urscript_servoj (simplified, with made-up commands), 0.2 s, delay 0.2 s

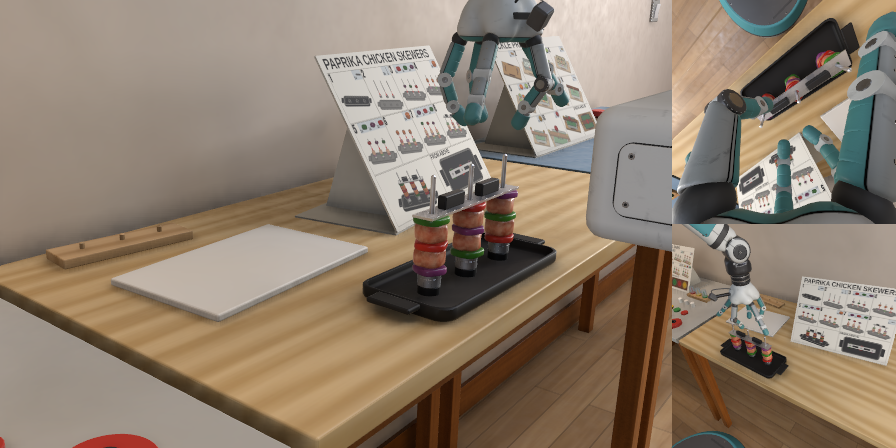R joints 27 10 126 1 44 -25, 428 -180 210, 1 1 -100, 100 -3 1, 52, tips 0 -34 147, 111 -36 131, 20 27 147, -20 27 146, -113 -37 129. Torso joints 780. Base. Camera 17 628 334, 61 -74 -29, -77 -63 0
servoj([0.4642, 0.1773, 2.2021, 0.0198, 0.7598, -0.4447])
rq_move(172)
set_thumb([0.000, -0.034, 0.147])
set_index([0.111, -0.036, 0.131])
set_middle([0.020, 0.027, 0.147])
set_ring([-0.020, 0.027, 0.146])
set_little([-0.113, -0.037, 0.129])
set_torso([0.780])
set_base([0.000, 0.000, 0.0000])

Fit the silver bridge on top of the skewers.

servoj([0.4657, 0.0821, 2.2289, 0.0184, 0.8330, -0.4448])
rq_move(150)
set_thumb([0.000, -0.041, 0.147])
set_index([0.113, -0.037, 0.129])
set_middle([0.024, 0.033, 0.147])
set_ring([-0.023, 0.033, 0.146])
set_little([-0.112, -0.037, 0.130])
